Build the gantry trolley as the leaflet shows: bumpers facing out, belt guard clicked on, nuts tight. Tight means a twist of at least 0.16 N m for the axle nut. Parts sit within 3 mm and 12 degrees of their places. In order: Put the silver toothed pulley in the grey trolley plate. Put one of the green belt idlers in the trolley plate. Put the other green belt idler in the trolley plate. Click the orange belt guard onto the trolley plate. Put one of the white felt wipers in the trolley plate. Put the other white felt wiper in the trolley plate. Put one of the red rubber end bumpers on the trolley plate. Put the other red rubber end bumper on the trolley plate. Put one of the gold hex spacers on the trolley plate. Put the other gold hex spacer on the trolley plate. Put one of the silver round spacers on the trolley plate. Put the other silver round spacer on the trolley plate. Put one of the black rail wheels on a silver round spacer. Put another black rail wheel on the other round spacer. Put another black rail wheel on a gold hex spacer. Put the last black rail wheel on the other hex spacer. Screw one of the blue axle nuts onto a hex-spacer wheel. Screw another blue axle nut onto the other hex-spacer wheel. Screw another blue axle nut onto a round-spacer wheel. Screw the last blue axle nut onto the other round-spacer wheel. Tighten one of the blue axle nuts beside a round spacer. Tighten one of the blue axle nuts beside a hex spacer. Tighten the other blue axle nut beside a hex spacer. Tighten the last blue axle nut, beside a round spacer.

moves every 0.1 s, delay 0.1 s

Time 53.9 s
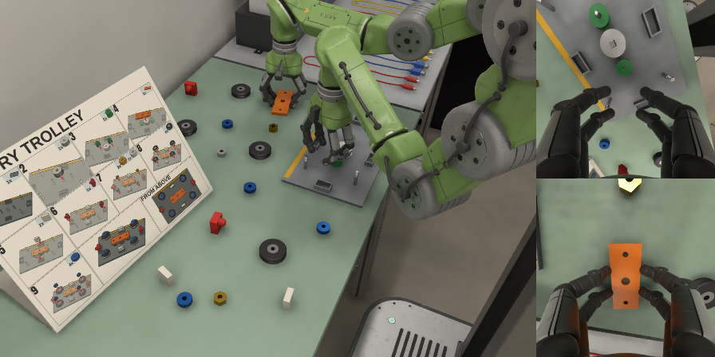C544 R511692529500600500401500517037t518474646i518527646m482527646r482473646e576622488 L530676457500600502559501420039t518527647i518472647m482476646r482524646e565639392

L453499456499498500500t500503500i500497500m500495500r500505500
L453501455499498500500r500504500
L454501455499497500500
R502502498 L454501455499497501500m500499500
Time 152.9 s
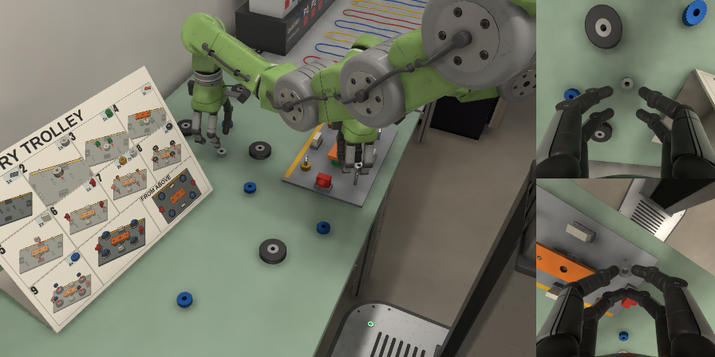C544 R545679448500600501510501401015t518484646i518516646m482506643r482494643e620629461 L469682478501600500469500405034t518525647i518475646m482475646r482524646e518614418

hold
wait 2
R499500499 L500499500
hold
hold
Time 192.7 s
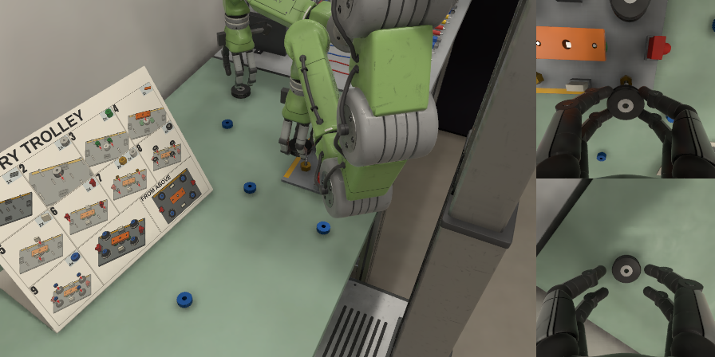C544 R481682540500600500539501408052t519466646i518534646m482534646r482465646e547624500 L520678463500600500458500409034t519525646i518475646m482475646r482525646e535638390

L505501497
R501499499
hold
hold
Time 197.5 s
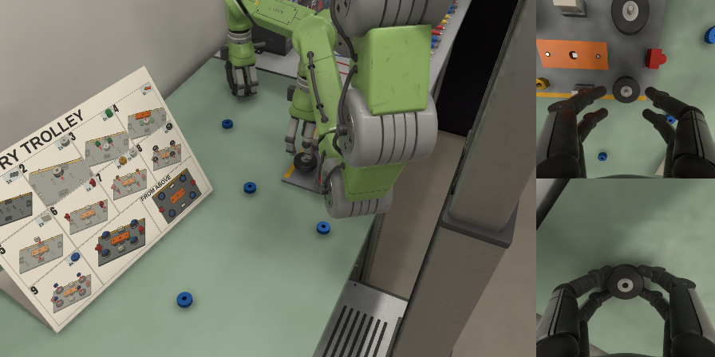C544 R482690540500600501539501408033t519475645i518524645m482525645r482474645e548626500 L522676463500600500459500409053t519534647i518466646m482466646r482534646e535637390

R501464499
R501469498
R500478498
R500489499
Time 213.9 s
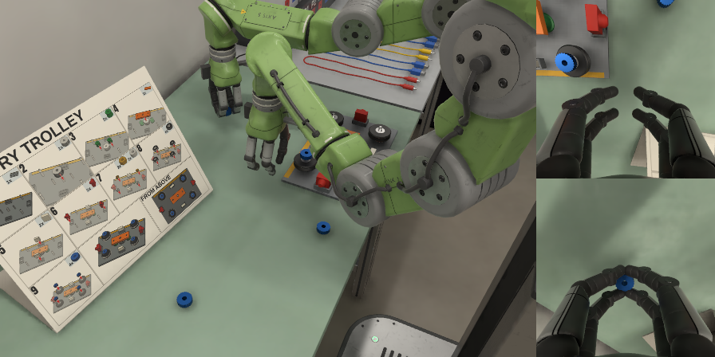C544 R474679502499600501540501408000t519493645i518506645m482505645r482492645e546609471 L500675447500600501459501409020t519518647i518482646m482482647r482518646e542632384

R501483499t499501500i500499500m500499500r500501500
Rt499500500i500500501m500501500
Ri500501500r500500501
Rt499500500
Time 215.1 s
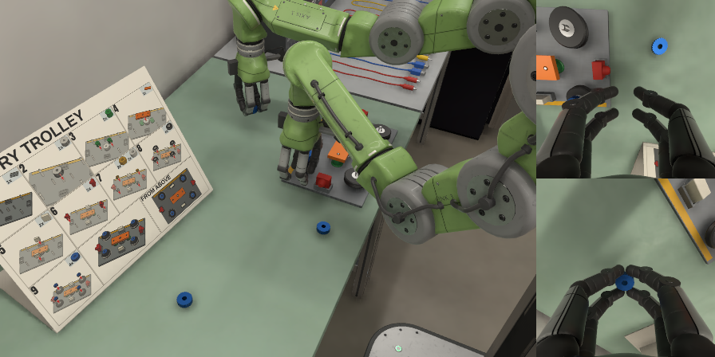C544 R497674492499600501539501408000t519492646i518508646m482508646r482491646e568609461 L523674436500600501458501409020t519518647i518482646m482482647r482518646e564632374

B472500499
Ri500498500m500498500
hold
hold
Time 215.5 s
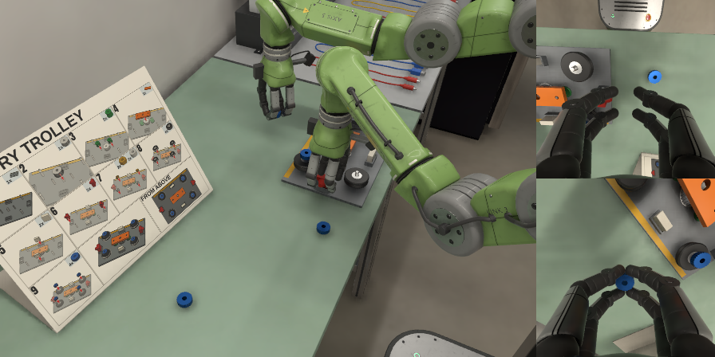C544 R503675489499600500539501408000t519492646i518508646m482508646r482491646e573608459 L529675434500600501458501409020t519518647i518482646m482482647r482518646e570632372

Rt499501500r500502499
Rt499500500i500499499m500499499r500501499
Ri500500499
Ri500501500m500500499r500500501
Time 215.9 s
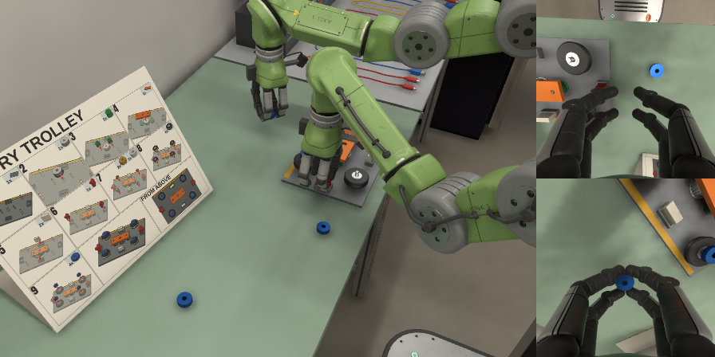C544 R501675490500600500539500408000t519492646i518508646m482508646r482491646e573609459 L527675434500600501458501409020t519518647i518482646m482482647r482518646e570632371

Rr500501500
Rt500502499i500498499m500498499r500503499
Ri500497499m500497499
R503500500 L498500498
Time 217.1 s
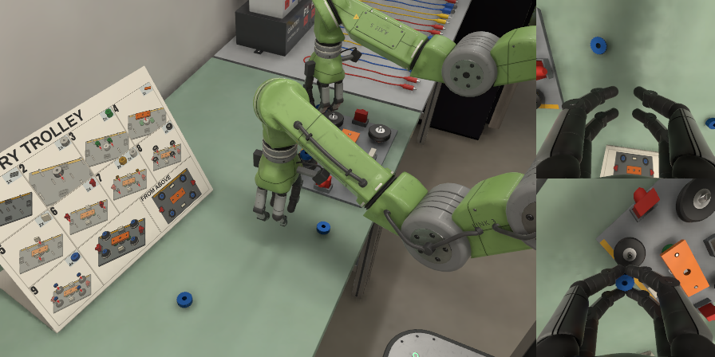C544 R537679500499600500546501411000t519492646i518507645m482507645r482492646e600623455 L501678410501600501458501409020t519518647i518482646m482482647r482518646e561632364

R513502503 L455506458
Ri500498500r500502499 L455506459
L455505460499500501500
R501499499 L457504459
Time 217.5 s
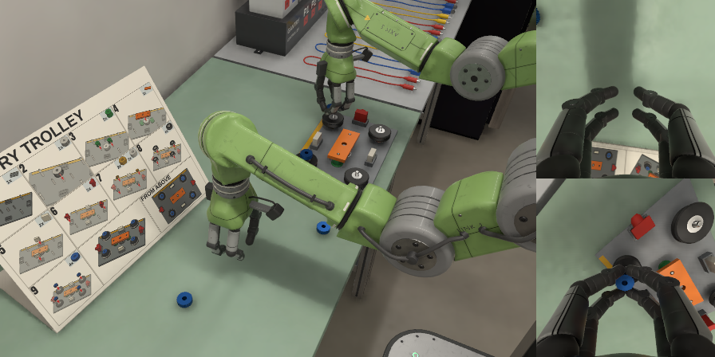C544 R540679501499600500546501411000t519492646i518507646m482507645r482492646e602623455 L483681394501600501458501409020t519518647i518482646m482482647r482518646e553630361

Rm500498500 L460503460
L465502464
Ri500499499m500499500 L473500474
Rt500501500r500501500 L483500483
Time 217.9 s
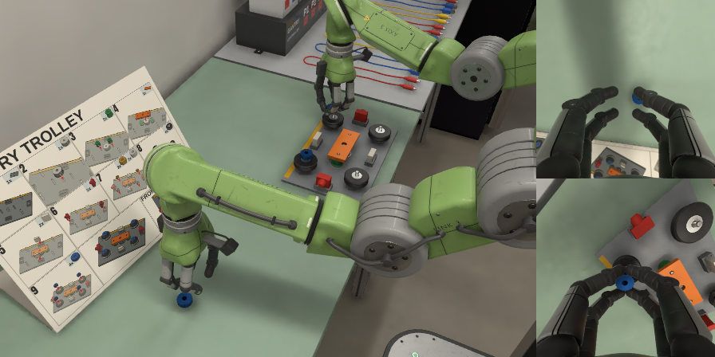C544 R540679501500600500546500411000t519492646i518507646m482507646r482491646e602623455 L466683378501600501458501409020t519518647i518482646m482482647r482518646e542625357

L492500492
Rt499500500i500499500m500500499
Ri500500501r500501500
Rr500500499
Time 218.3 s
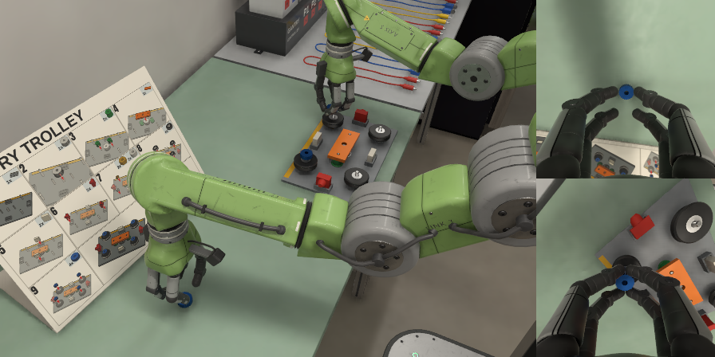C544 R540679501500600500546500411000t519492646i518508646m482508646r482491646e602623455 L463683375501600500458501409020t519518647i518482646m482482647r482518646e538623356

Rm500500501r500499500 L501499500500500500500
Ri500500499r500499500
Ri500499499m500499500r500501500
R501500500
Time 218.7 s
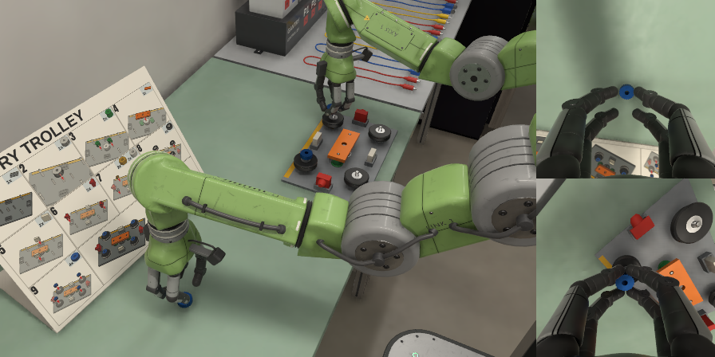C544 R540679501500600500546500411000t519492646i518508646m482508646r482490646e602623455 L463683375501600500458501409020t519518647i518482646m482482647r482518646e538623356

Rr500501500
hold
hold
hold
hold
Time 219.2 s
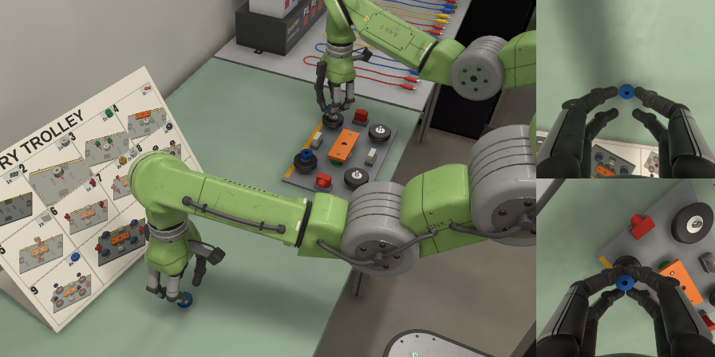C544 R540679501500600500546500411000t519492646i518508646m482508646r482491646e602623455 L463683375501600500458501409020t519518647i518482646m482482647r482518646e538623356

R501500500
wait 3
R502499499
R504499497
R504500497
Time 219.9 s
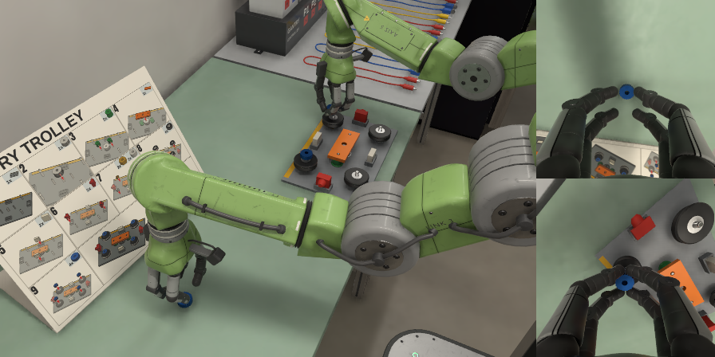C544 R540680501500600500546500411000t519492646i518508646m482508646r482491646e602624455 L463683375501600500458501409020t519518647i518482646m482482647r482518646e538623356

hold
R502502500
R501503500
R501503499
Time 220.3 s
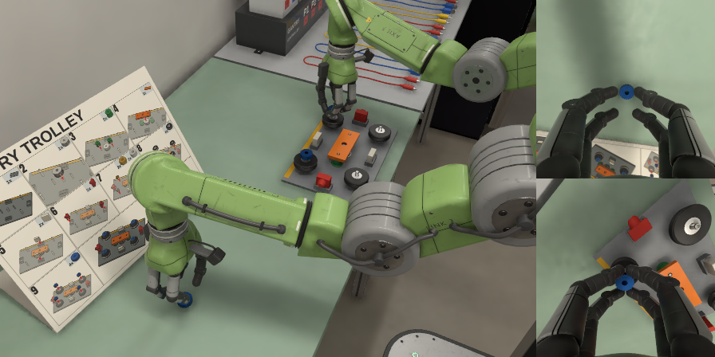C544 R541680501500600500546500411000t519492646i518508646m482508646r482491646e603624454 L463683375501600500458501409020t519518647i518482646m482482647r482518646e538623356

R501503499
R501502500
hold
R501500499
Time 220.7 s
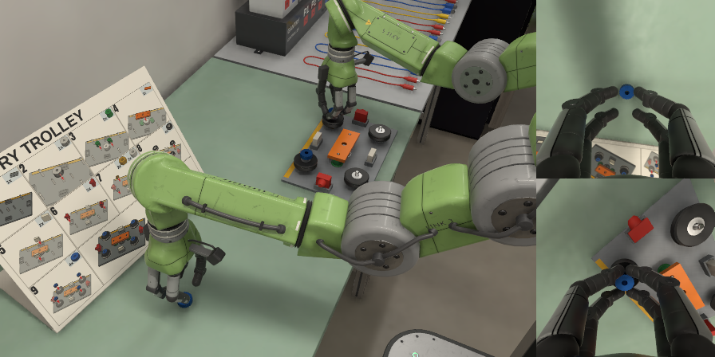C544 R541682501500600500546500411000t519491646i518508646m482508646r482491646e603624454 L463683375501600500458501409020t519518647i518482646m482482647r482518646e538623356

L501499499
hold
R500500500500512500500t500501500 L501501499
R500500500500534500500 L501504499
R501501499500549500500 L500507498
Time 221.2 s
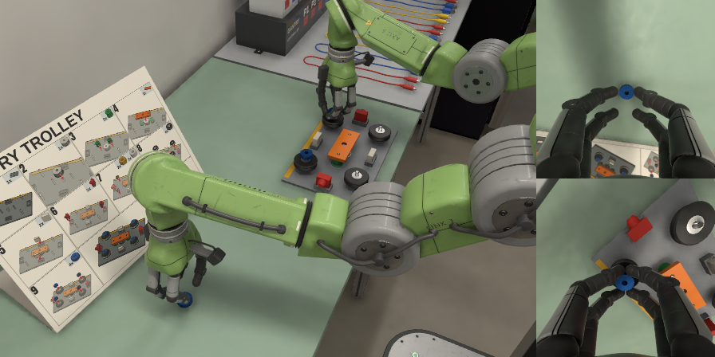C544 R541682501500600500533500406000t519491646i518508646m482508646r482492646e603625454 L463683375501600500458501409020t519518647i518482646m482482647r482518646e538623356

R501501499500555500500 L501510498
R501501500500555500500 L501514498
R501500500500555500500i500501500 L501517499
R501500499500556500500t499500500m500501500r500499500 L501515499t500495500i500504500m500505500r500496500
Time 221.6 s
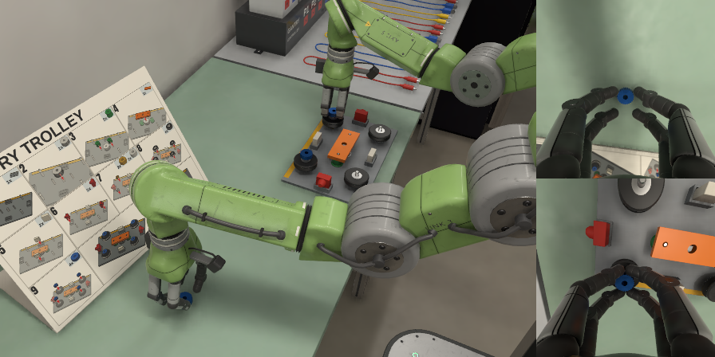C544 R541682501500600501455501411000t519491646i518508646m482508646r482492646e603627454 L463689374501600500458501409020t519518647i518482646m482482647r482518646e538624356

R501500499500555500500 L501509499
R502500499500542500500t500499500i500501500r500498500 L502504499t500495500i500504500m500505500r500496500
R502500499500520500500t500496500i500504501m500504501r500495501 Lt500495500i500504500m500505500r500496500
R502496499t500493500i500508501m500508501r500492501 Li500504500r500496500
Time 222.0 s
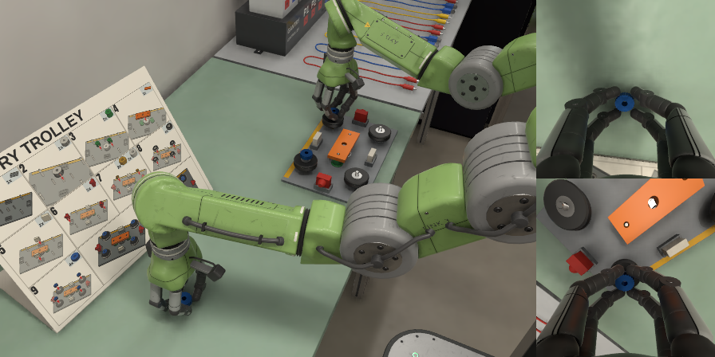C544 R541682502501600501410501457002t518491646i518509646m482509646r482491646e603628454 L463692374501600500458501409012t519513646i518485646m482486646r482515646e538624356

R501487499t500492500i500508500m500508500r500493500 Li500504500r500496500
R501484499500498500500i500506500m500507500r500495500 Lt500494498i500508497m500509497r500492497
R501489499500495500500 Lt500489495i500516493m500516493r500485493
R501494500500485500500m500501500 Lt500487494i500517492m500518491r500483492
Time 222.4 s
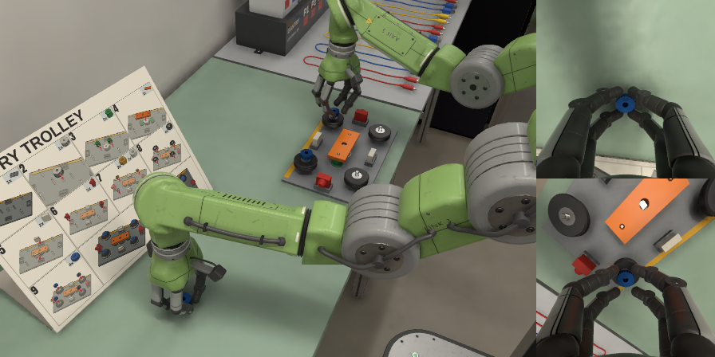C544 R541678502500600501408501460018t518483646i518517646m482517647r482483646e602628455 L463692374500600500458500409004t519510646i518490646m482490646r482510646e538624356

R500496500499470500500 Lt500491496i500511495m500512494r500489495
R501497500500459500500 L502493501t499494498i500507497m500509496r500492497
R501498500500453500500 L504482503t499496499i500505498m500507498r500494498
R501498499500451500500 L512472510t499497499i500504499m500505498r500495499
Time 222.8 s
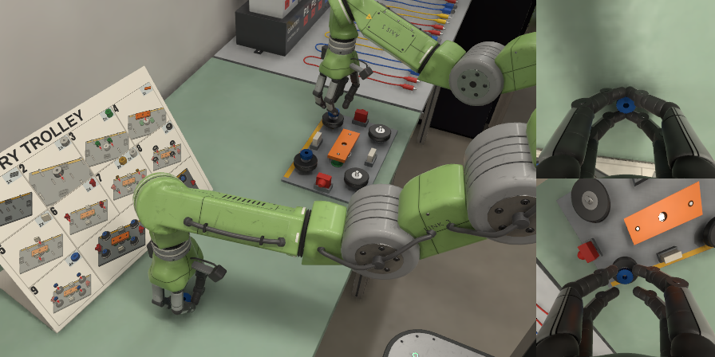C544 R541676501500600501438501422020t518482646i518518647m482518647r482482646e602626455 L463691375501600500458501409000t519506645i518494644m482495645r482507644e539624356

R501497499500451500500 L525467521t500498499i500503499m500503499r500497499
R501497500500452500500 L538471532t500499500i500501500m500502499r500498500
R501498501500452500500 L546482539t499500500i500501500m500501500r500499500
R502498501500457500500 L549492543t499501500i500499500m500499500r500500501
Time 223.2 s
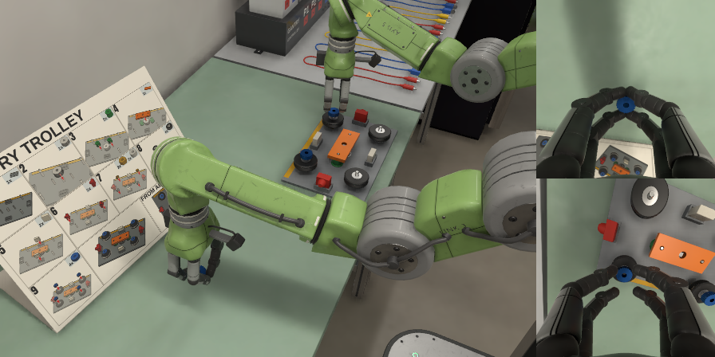C544 R541676501500600500506500400020t518482646i518518647m482518647r482482646e602623455 L475679385500600500458500409000t519507646i518493645m482494645r482507645e549628359

R501498500500468500500 L550497544i500499500
R500498499500481500500 L550499543i500499501r500501500
R500499498500492500500 L549500543
L549500542t500501501i500499501m500500501
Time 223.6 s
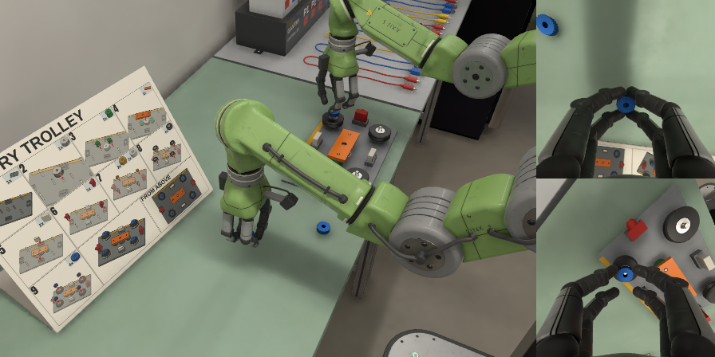C544 R541675501500600500545500411020t518482646i518518647m482518647r482482646e602622455 L494677401500600500458500409000t519508646i518492645m482492646r482508646e559631362

R501499499 L550500543t500501500
L551500543m500499500
L552499544
L552499544t500498500m500501500
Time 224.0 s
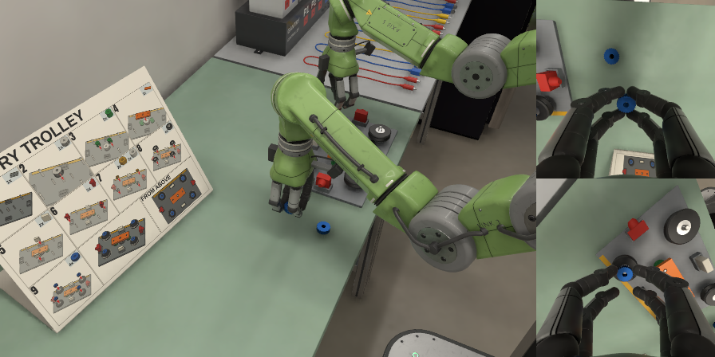C544 R541675501500600500546500411020t518482646i518518647m482518647r482482646e602622455 L518678422500600500458500409002t519509646i518491646m482492646r482509646e569633367

L551499544i500501499m500502500r500499500
L549501541t499497499i500503498m500503499r500498499
L545502537t499499499i500502499m500501499
L538503530t499500500r500499500
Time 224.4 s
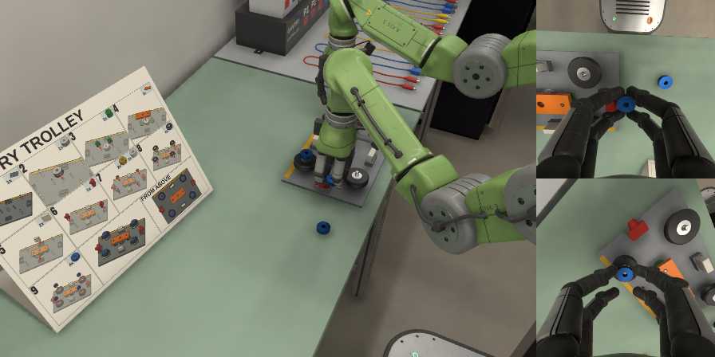C544 R541675501500600500546500411020t518482646i518518647m482518647r482482646e602622455 L539678441500600499458499409000t519508646i518491646m482493646r482509646e574633375

L527502521
L517502512i500501500m500499500
L507501504
Li500500501r500500499
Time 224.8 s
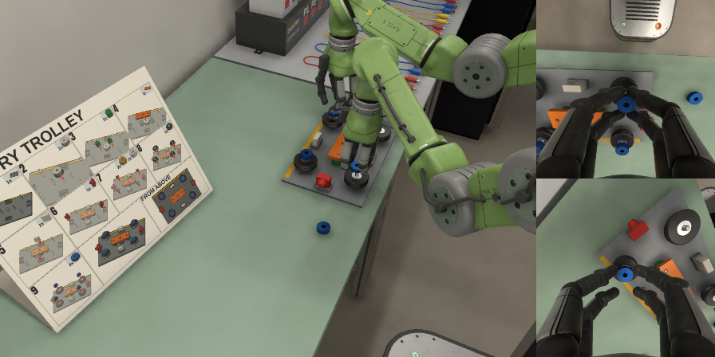C544 R541675501500600500546500411020t518482646i518518647m482518647r482482646e602622455 L549679449500600500458500409001t519508646i518491646m482492646r482509646e575632378

Lr500501500
Lt500501500
hold
L501499499500499500500i500500499
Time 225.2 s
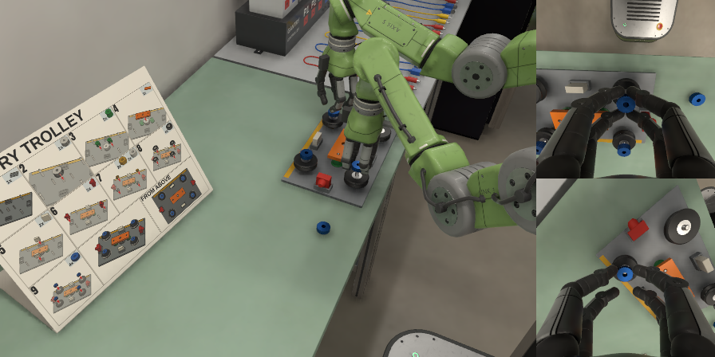C544 R541675501500600500546500411020t518482646i518518647m482518647r482482646e602622455 L549679449501600500458500409002t519509647i518491647m482491646r482509646e575632378

Lt500498500m500501500
L501500499
L501501498
L501503498
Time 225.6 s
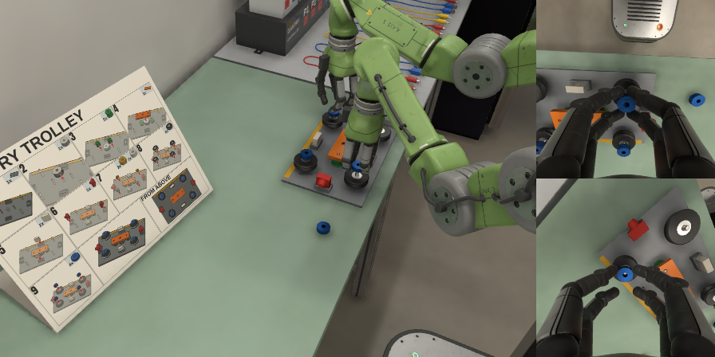C544 R541675501500600500546500411020t518482646i518518647m482518647r482482646e602622455 L549679449501600500459500409002t519508647i518490646m482492646r482510646e575632378

L500504499
L500503499
L500503498
L501503498
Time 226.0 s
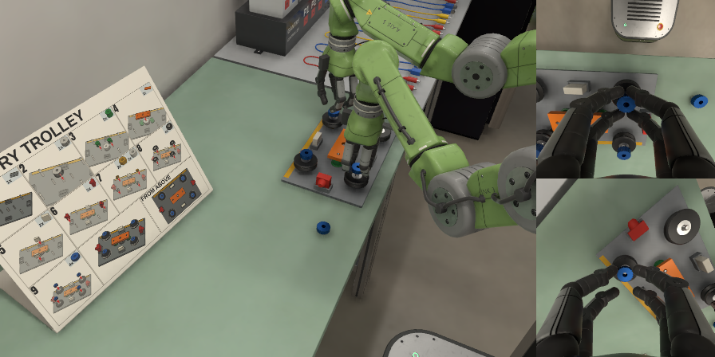C544 R541675501500600500546500411020t518482646i518518647m482518647r482482646e602622455 L549681449501600500459500409002t519508647i518490646m482492646r482510646e576632378

L501502499
Lt499501500m500499500
Lt499500500m500501500
hold
L501499498500504500500t500500499m500500501
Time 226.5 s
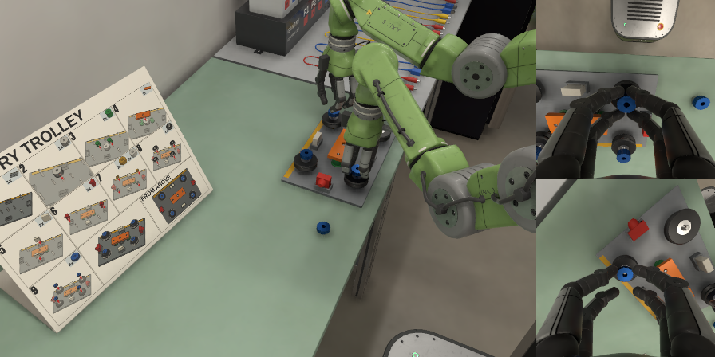C544 R541675501500600500546500411020t518482646i518518647m482518647r482482646e602622455 L549682449501600500459500409002t519508647i518490646m482492646r482510646e576632378

L500500498500523500500
L500500498500544500500t500499500m500501500
L500500499500553500500
L501500499501555500500
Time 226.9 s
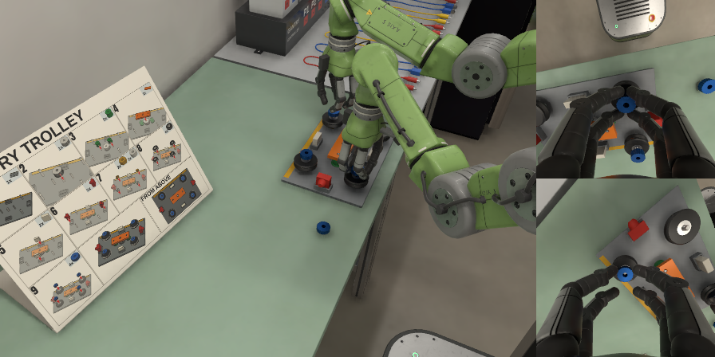C544 R541675501500600500546500411020t518482646i518518647m482518647r482482646e602622455 L549682449501600500424500435002t519508646i518490646m482491647r482511647e576632378

L501500499500555500500
L500500499500555501500t499502500m500499500
L500500499500556500500t499501500m500501500
L500499499500552500500
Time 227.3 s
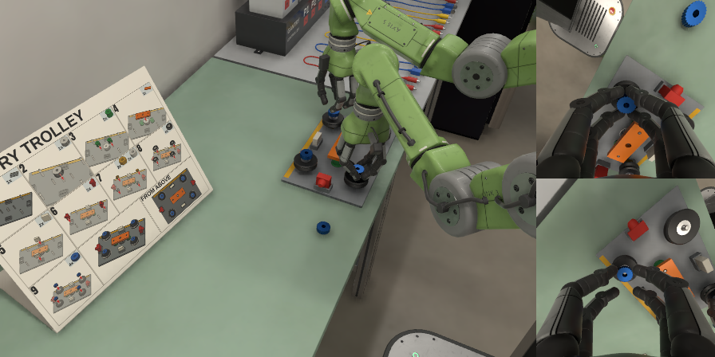C544 R541675501500600500546500411020t518482646i518518647m482518647r482482646e602622455 L550682449500600499401500512002t519508647i518490646m482492647r482511647e576631377

L501499499500532500500t500502500i500499500m500498500r500501500
L501497499t500507500i500495500m500493500r500505500
L501488499t500509500i500492500m500490500r500507500
R501499497 L498479497501499500500t500508500
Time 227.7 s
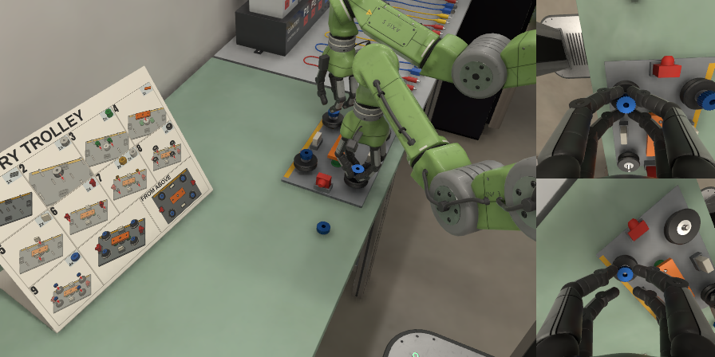C544 R541675501500600500546500411020t518482646i518518647m482518647r482482646e602622455 L550682449500600499413501549006t519510647i518489646m482490647r482512647e576630377

R499500488 L484479484501495500500r500504500
R497501475 L469485468500489500500
R494502458 L459492458499478500500
R492503445500501500500 L455497454499468500500
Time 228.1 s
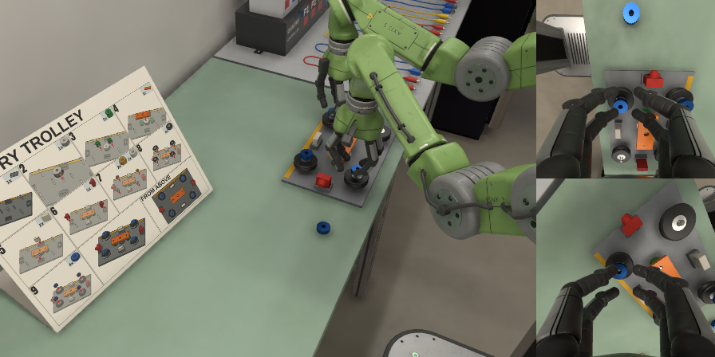C544 R540676494500600500546500411020t518482646i518518647m482518647r482482646e604624450 L541674440500600500407500538020t519518647i518482646m482482647r482518647e573630371

R492503440 L454499454500463500500
R493502440500501501500 L455500455500461500500
R493503440500502501500 L456500455499460500500
R493504440499502500500 L457500455499459500500
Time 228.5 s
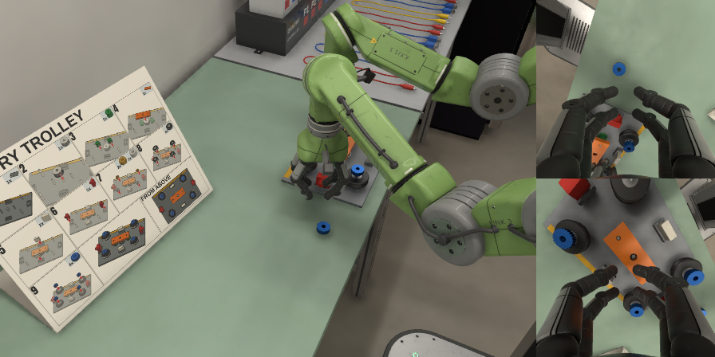C544 R536677468499600501545502411020t518482646i518518647m482518647r482482646e608628440 L521673421501600501401501484021t519518647i518482646m482482647r482518647e569632364

R494504440 L456500456499459501500
R494505441499501500500 L455499456499460501500
R493503441 L458500458499461500500
R492501441499501500500 L463501463499463500500
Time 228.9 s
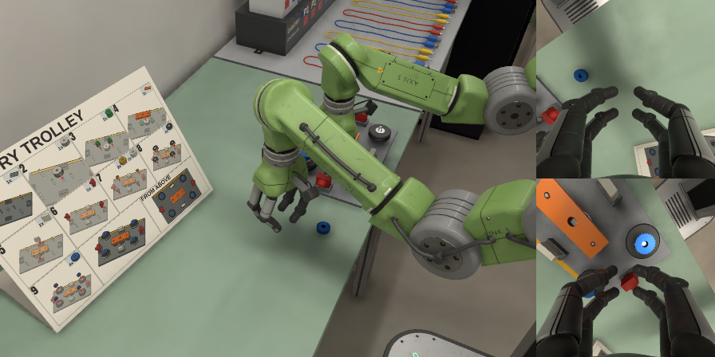C544 R533679443500600501543501410020t518482646i518518647m482518647r482482646e609629434 L501673402501600501428501431021t519518647i518482646m482482647r482518647e562632360

R493502445499501500500 L474503473499472501500
R493504452499501500500 L484504483500482501500
R495506465 L493502492500491501500
R498506478
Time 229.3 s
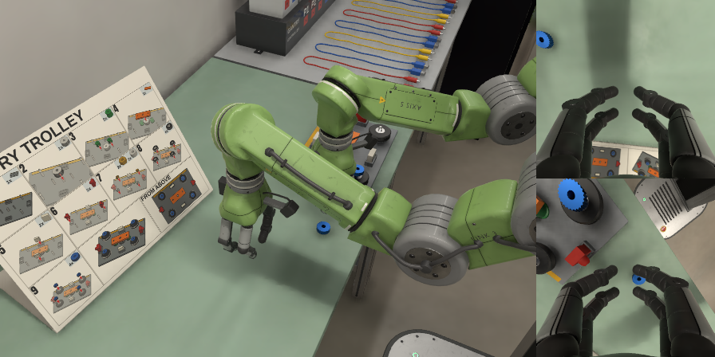C544 R529681420500600502542501409020t518482646i518518647m482518647r482482646e605630429 L490675392501600501458501409021t519518647i518482646m482482647r482518647e557632359

R500503489
hold
hold
hold
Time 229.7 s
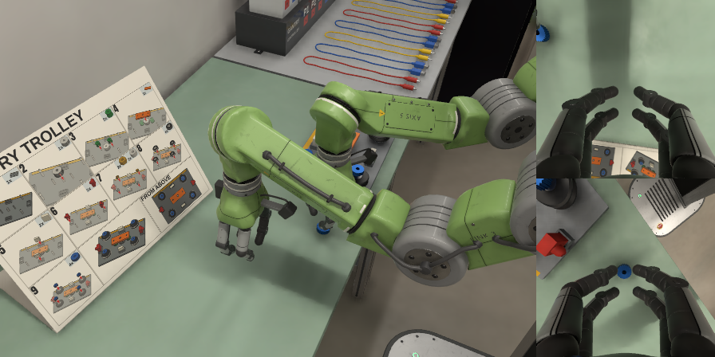C544 R529682416500600501541501409020t518482646i518518647m482518647r482482646e605630428 L490675392500600501459501409021t519518647i518482646m482482647r482518647e558632359

hold
hold
R501500500
L501499501
hold
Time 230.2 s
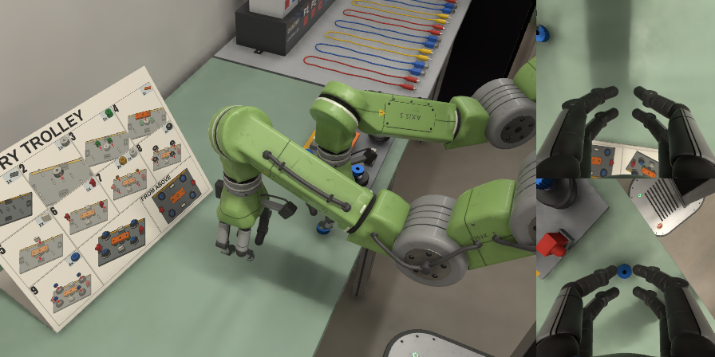C544 R529682416500600501542501409020t518482646i518518647m482518647r482482646e605630428 L490675392500600501459501409021t519518647i518482646m482482647r482518647e558632359

hold
hold
R500502500
R499505500
R499509501
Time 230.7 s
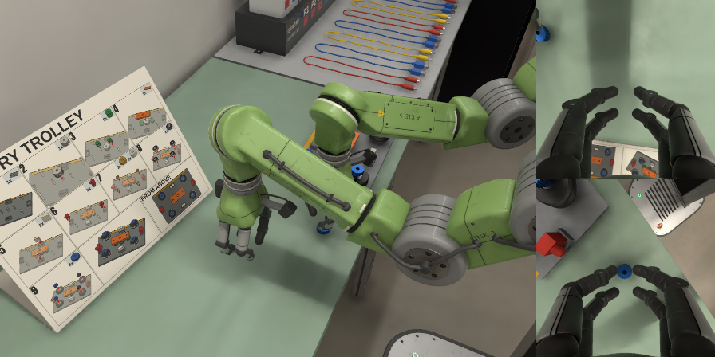C544 R528683416500600501542500409020t518482646i518518647m482518647r482482646e604630428 L490675392500600501459501409021t519518647i518482646m482482647r482518647e558632359

R500511501
R501515501
R500518501t500502500i500497500m500497500r500502500
R500514501t500504500i500495500m500495500r500504500
